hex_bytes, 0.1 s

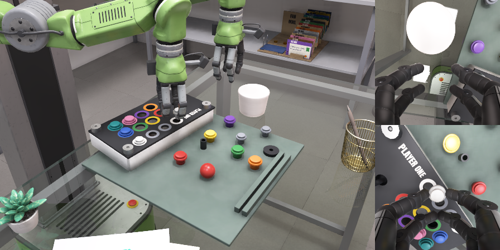R -51 455 758, -3 100 -1, 24 -1 -97, 22, tips 18 -19 146, 18 19 146, -18 7 143, -18 -7 142. L 105 432 922, 0 100 0, -41 0 -91, 40, tips 19 28 147, 18 -28 147, -18 -28 147, -18 28 147. Base. Camera 551, -1 55 84, 100 2 0

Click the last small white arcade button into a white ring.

7F37DE83C800800800F1E800800800800800800800800800800800800800800800800800800AF5800800800800800800800800800800800800800800800
